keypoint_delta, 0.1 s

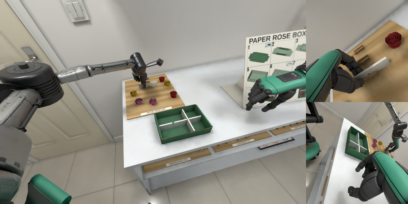R 340 315 270, -14 99 1, -99 -14 8, 25, tips 14 19 125, 15 75 125, 7 43 74, -10 40 66, -22 40 59. L -93 378 577, -1 100 5, 21 5 -98, 12, tips 15 -34 125, 23 -61 126, 6 -61 126, -10 -40 66, -22 -39 60. Base. Head 23 29. Camera 1191, -7 68 73, 100 10 0

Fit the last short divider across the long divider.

R500500500504501499495499500t500500500i500500500m499500500r500500500l500500500 L500500500499499507502500493t500496499i500503499m500502499r500500500l500500500 B500500500
